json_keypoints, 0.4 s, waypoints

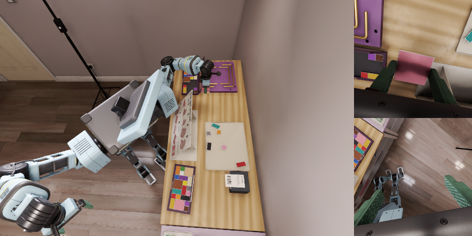R 358 -398 530, 0 0 -100, 0 -100 0, 110. L 126 595 205, 1 0 -100, 65 -76 0, 58. Base. Camera 690 -109 1310, -41 30 -86, 69 72 -7
{"right": {"points": [358.1, -397.8, 650.4, 358.2, -332.9, 530.4, 358.2, -462.9, 530.4]}, "left": {"points": [125.3, 594.8, 325.1, 151.6, 565.6, 205.1, 100.2, 624.9, 205.1]}, "base": [0.0, 0.0, 0.000]}

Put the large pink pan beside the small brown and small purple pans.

{"right": {"points": [358.2, -398.1, 650.0, 358.2, -333.1, 529.9, 358.2, -463.1, 530.0]}, "left": {"points": [15.5, 602.5, 272.6, 41.1, 574.8, 152.7, -9.4, 629.5, 152.4]}}
